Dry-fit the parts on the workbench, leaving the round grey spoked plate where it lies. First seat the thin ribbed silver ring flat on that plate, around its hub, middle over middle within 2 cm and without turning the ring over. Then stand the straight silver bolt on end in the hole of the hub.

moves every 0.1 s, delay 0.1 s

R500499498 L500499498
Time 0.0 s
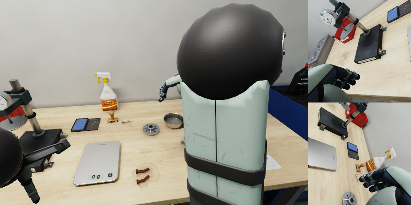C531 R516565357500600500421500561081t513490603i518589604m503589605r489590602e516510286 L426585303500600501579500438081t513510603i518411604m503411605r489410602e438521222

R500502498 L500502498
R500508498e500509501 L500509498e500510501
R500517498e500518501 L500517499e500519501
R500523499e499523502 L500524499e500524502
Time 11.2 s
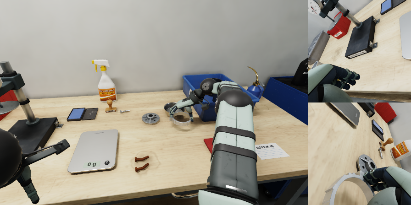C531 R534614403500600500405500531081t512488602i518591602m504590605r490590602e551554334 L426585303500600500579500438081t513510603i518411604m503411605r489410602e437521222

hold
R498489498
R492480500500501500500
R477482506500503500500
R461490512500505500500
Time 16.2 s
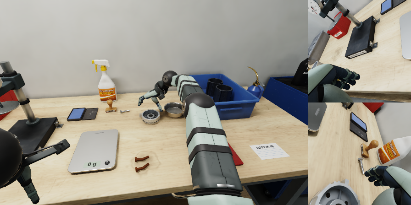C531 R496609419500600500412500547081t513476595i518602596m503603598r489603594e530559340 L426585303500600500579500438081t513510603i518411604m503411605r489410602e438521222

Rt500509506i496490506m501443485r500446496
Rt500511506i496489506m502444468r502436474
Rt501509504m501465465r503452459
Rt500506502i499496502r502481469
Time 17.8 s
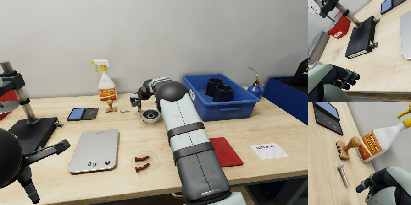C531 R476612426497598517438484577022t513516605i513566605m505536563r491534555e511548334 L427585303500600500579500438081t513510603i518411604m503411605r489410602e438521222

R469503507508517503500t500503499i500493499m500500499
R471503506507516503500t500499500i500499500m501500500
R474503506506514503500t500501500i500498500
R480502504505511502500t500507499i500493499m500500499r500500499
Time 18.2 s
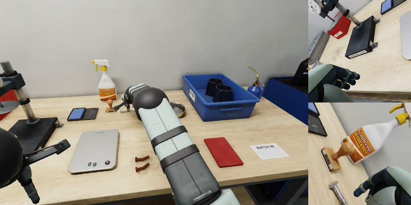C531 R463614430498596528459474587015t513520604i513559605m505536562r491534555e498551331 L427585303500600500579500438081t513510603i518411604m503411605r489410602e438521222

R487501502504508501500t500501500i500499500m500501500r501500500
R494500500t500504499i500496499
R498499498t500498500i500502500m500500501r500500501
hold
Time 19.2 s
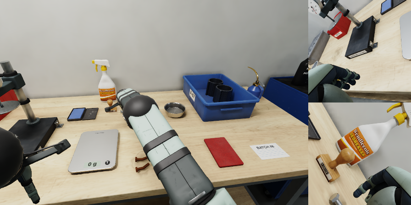C531 R458615432500595533468469589011t513522604i513556605m505536563r492534556e491555329 L427585303500600500579500438081t513510603i518411604m503411605r489410602e438521222

hold
R499506504t500501500i500499500
R497514509t500505499i500497499m500500499r500500499
R497519511t500500501i500501500m499500500
R497519509500499501500t500501500i500499500m499500500
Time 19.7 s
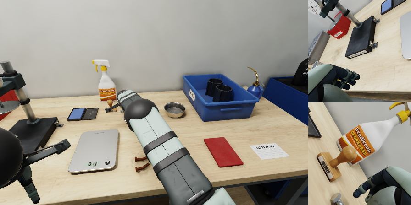C531 R458619435500595532468469590008t513524604i513554604m505536562r492534555e492564333 L427585303500600500579500438081t513510603i518411604m503411605r489410602e438521222

R499516506t501508498i501493498m500500498r500500499
R500511503t500499500i499500501m501500500r500500501
R500505500t500504499i500499500r500500501
Rt501507498i501494498m500500498r500500498
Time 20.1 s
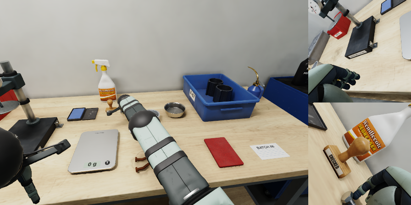C531 R457625438499595532467469589003t513529603i514551604m505536561r492534555e493571335 L427585303500600500579500438081t513510603i518411604m503411605r489410602e438521222

Rt500494502i500502501m500500501r500501500
Rt500491502i499504501r500500501
R501501498t499489503i498506502
Rt499494502i499500500
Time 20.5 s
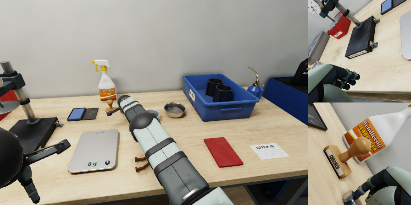C531 R457625439499594533467469589002t513530603i513553605m506536562r492534555e493572335 L427585303500600500579500438081t513510603i518411604m503411605r489410602e438521222

Rt499499502i500495500
Rt500500502i501494500
Rt500501501i501495500
Rt500502501i501494500
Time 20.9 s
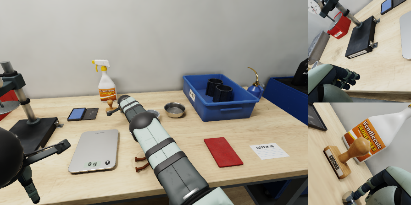C531 R457625439499594533467469589000t513531604i513551606m506536563r492534556e493572336 L427585303500600500579500438081t513510603i518411604m503411605r489410602e438521223

Rt500501500i500496499
Rt501505498i501492497m500500498r500500498
Rt501510496i502488495m500500497
Rt501511496i502487495r500500497
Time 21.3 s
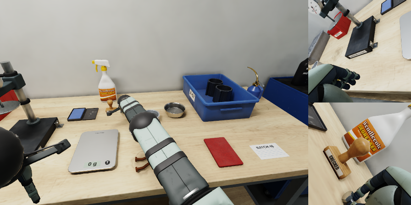C531 R457625439499594533467469589000t513532604i513550606m506536562r492534556e493572336 L427585303500600500579500438081t513510603i518411604m503411605r489410602e438521223

Rm500500497
Rt501510496m500500497r500500498
Rr500500498
Rm500500497r500500498
hold
Rm500500497r500500498
hold
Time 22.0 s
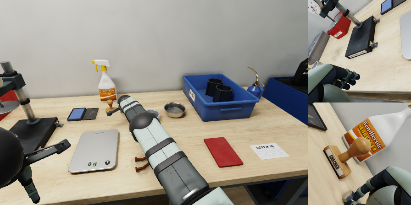C531 R457625439499594533467469589000t513533604i513549605m506537556r492534551e493572336 L427585303500600500579500438081t513510603i518411604m503411605r489410602e438521222

R501500497
R502494496m500501498r500501498
R502486496
R502479495
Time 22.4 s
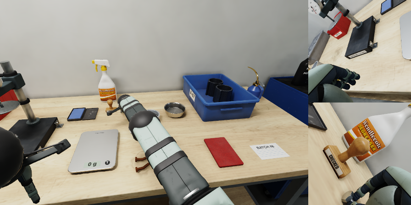C531 R458623438499595532467469589000t513533604i513549605m506538553r492535548e493569334 L427585303500600500579500438081t513510603i518411604m503411605r489410602e438521222

R502479493
R501486494r500501499
hold
hold
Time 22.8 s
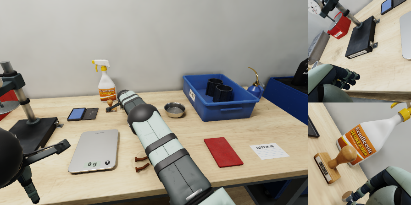C531 R458618437499595532467469589000t513533604i513549605m506538553r492535547e493564334 L427585303500600501579500438081t513510603i518411604m503411605r489410602e438521222

hold
R503498494500496500500
R505498490500491500500
R508498486501486500500
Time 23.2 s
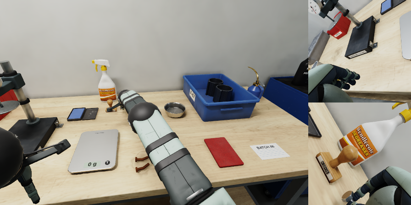C531 R458618435498595532464469588000t513533604i513549605m506538553r492536547e494563333 L427585303500600500579500438081t513510603i518411604m503411605r489410602e439521222

R509500483500483500500e511486500
R509500482500481500500
R509500482500481500500
R510500482500481500500
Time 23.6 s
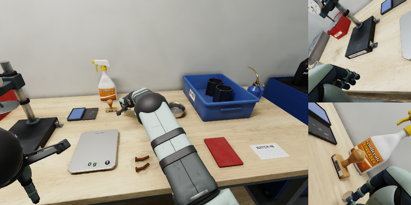C531 R461618429490594531442469576000t513533604i513549605m506538553r492536547e498555333 L427585303500600500579500438081t513510603i518411604m503411605r489410602e438521222

R509500482500480500500
R509500482500480500500
R509500483500480500500
R509500483499480500500
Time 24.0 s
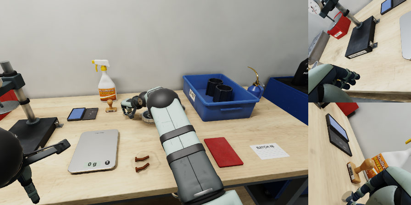C531 R464619422482594527423469556000t513533604i513549605m506538553r492536547e506554335 L427585303500600500579500438081t513510603i518411604m503411605r489410602e438521222

R509500482499481500500
R509500482500481500500
R508501482500481500500
R508501482499480501500
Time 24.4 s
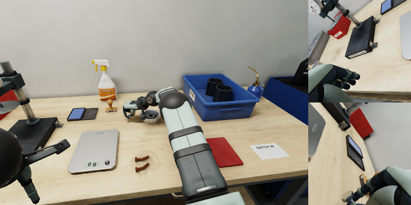C531 R468619415475595521410469532000t513533604i513549605m506538553r492536547e514558339 L427585303500600500579500438081t513510603i518411604m503411605r489410602e438521222

R508501482499480501500
R508501483500482500500
R507500484500484500500e520532506
R508499484500484500500e518524503
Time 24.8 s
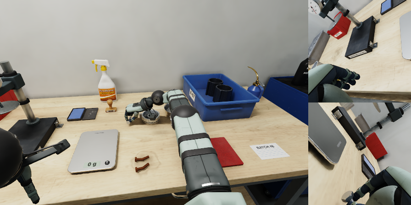C531 R470620409470595513405469506000t513533604i513548605m506538553r492536547e523571343 L427585303500600500579500438081t513510603i518411604m503411605r489410602e438521222

R508498482500483500500
R507500482500482500500
R506503482500482501500
R505505485500486501500
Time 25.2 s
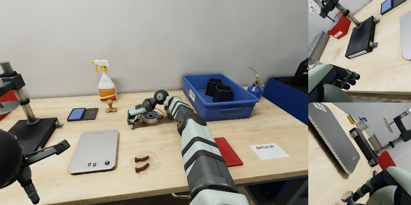C531 R474621403468595505406469482000t513533604i513548605m506538553r492536547e529579344 L426585303500600500579500438081t513510603i518411604m503411605r489410602e438521222

R502511489500492500500
R500512493
R500507496500499500500
hold
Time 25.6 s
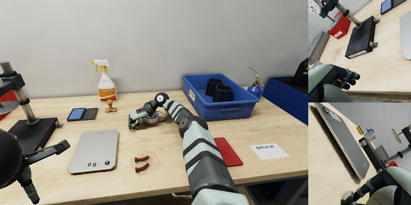C531 R475625400467594502409469472000t513533604i513549605m506538553r492536547e531582344 L426585303500600500579500438081t513510603i518411604m503411605r489410602e438521222

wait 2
Rt501506498i501494498
Rt500501500i500499500
Rt500499500i500501500
hold
Rt500498500
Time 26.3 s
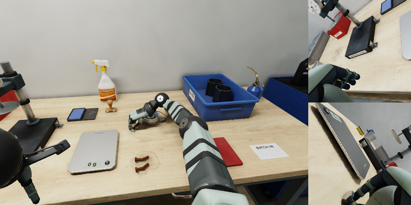C531 R475625400467594502409469472000t512533603i513551606m506538553r492536547e531582344 L426585303500600500579500438081t513510603i518411604m503411605r489410602e438521222

Rt500497500i500500499
Rt500493500i500503499
Rt500489501i499506499m500499504r500499504
Rt500486502i499507500m500499503
Rt501485503i500503501m500499506r500499505
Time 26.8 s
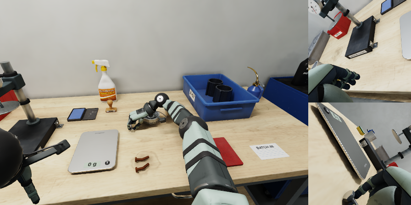C531 R475626400467594502409469472003t512531602i513555605m506537555r492535549e531582344 L426585303500600500579500438081t513510603i518411604m503411605r489410602e438521222

Rt501485503m499500504r500499505
Rt501484502m499500505e502498500
Rt501484503m500500504e505493500
R502501498t501484503m500500502r500500501
